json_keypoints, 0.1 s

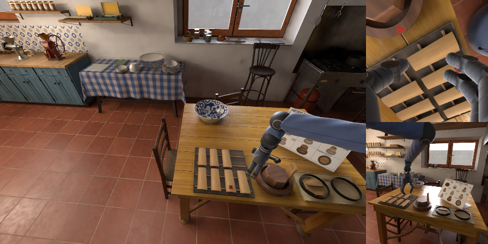R 726 -193 954, -3 1 -100, -95 30 3, 59, tips 0 -42 177, 15 40 178, -15 40 178. Base. Camera 137 23 1745, 70 27 -66, 35 -94 -1
{"arm": {"points": [729.2, -194.4, 1074.0, 763.5, -204.6, 952.9, 688.4, -181.0, 955.3], "thumb": [0.0, -41.5, 176.6], "index": [15.2, 39.7, 178.2], "middle": [-15.2, 39.6, 177.8]}, "base": [0.0, 0.0, 0.000]}

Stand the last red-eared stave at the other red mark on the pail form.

{"arm": {"points": [714.4, -166.8, 1035.7, 745.5, -186.4, 914.9, 679.9, -142.7, 916.6], "thumb": [0.0, -41.4, 176.6], "index": [15.2, 39.8, 178.1], "middle": [-15.2, 39.7, 177.7]}}
